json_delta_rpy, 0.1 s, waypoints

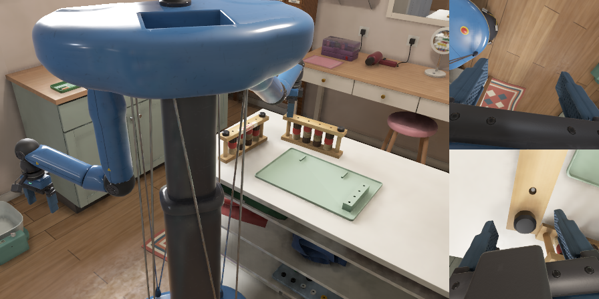R 558 -599 953, 0 0 -100, -90 44 0, 80. L 220 472 864, 0 0 -100, 64 77 0, 94. Base. Camera -1007 152 1768, 82 -23 -52, -26 -97 2

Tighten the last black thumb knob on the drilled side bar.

{"right": {"position": {"x": -22.9, "y": 6.3, "z": 12.4}, "rotation": {"roll": 0.0, "pitch": 0.0, "yaw": 0.2}}, "left": {"position": {"x": -0.2, "y": 0.2, "z": -0.1}}, "base": {"forward": 0.0, "left": 0.7, "turn_left": 0.0}}
